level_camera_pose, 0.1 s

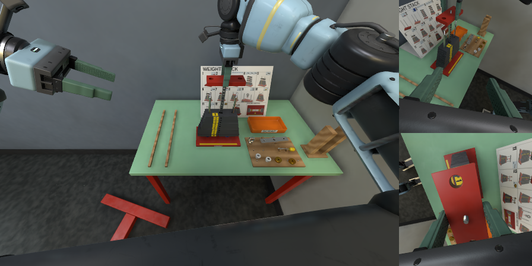R 96 246 488, 1 100 0, 0 0 100, 56. L -212 156 285, 80 54 27, 31 0 -95, 74. Base. Head -7 49. Camera 588, 0 75 66, 100 0 0
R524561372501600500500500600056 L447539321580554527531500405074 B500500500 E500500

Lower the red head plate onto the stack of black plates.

R524565372501600500500500600046
